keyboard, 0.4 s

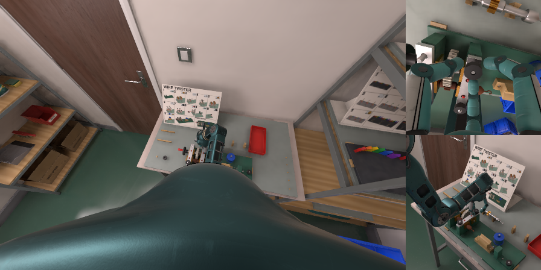R 11 787 365, 0 100 -1, 90 -1 -44, 36, tips 0 -26 152, 23 13 153, -23 13 152. Base. Camera 912, 0 87 50, 100 0 0

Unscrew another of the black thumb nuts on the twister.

> s1 e45
